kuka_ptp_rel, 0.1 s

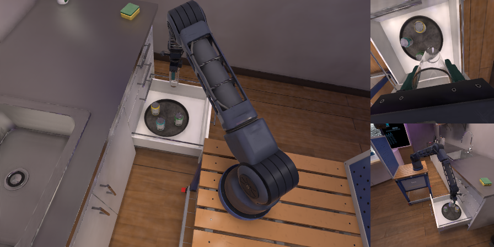R joints 51 69 -18 78 28 38 -81, 529 -822 421, 0 0 -100, 0 -100 0, 63. Camera 402 158 1469, 0 -51 -86, -98 -15 9

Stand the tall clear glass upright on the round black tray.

PTP_REL {A1 0.14, A2 1.24, A3 0.20, A4 -0.82, A5 0.21, A6 -0.46, A7 -0.01}
GRIP(56.6)
